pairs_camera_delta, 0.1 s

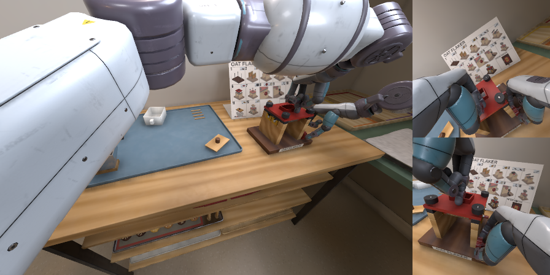R 418 -23 583, -42 76 51, -24 -63 74, 13, tips 22 34 153, 23 81 155, 9 54 85. L 338 -106 512, 1 78 63, 23 61 -76, 0, tips 30 -55 100, 26 -59 153, 8 -54 93. Camera 400, 0 -78 -62

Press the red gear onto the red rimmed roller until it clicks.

R: position x=+0 y=-1 z=+1 grip=-4 thumb thumb_x=+0 thumb_y=+2 thumb_z=+0 index index_x=+0 index_y=-2 index_z=-1 middle middle_x=+0 middle_y=+0 middle_z=+1 | L: position x=+0 y=+0 z=+0 thumb thumb_x=+0 thumb_y=+0 thumb_z=+0 index index_x=-1 index_y=+0 index_z=+0 middle middle_x=+1 middle_y=+0 middle_z=+0
